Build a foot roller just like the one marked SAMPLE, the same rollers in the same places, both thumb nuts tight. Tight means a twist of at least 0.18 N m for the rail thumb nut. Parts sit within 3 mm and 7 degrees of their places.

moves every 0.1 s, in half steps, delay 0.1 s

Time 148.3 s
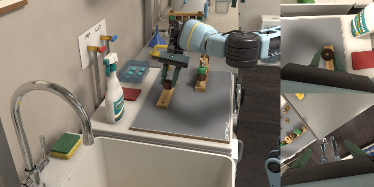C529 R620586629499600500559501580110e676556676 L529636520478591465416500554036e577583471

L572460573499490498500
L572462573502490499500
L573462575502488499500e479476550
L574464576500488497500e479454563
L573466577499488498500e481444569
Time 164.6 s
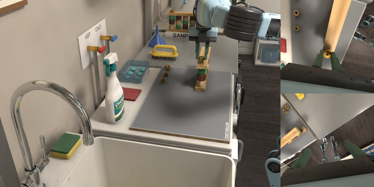C529 R620586629499600500559501580110e677555676 L564625551500600499598500479024e577565475

L501512502
L500512500
L500512500
L500508500
hold
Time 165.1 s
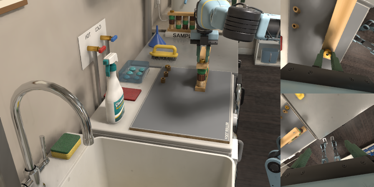C529 R620586629499600500559501580110e677555676 L565628551500600499598500482024e576566476

hold
L500504500500550500500
L500504500500598500500e500502497
L500504500500614500500
L500504500500614500500
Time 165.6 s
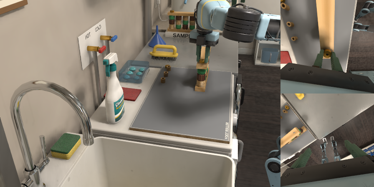C529 R620586629499600500559501580110e677555676 L565628551500600499573500431024e576566476

L500504500500612500500e500502500
L500504500500612500500
L500504500500614500500
L500504500500614500500e498506501
L500502500500612500500
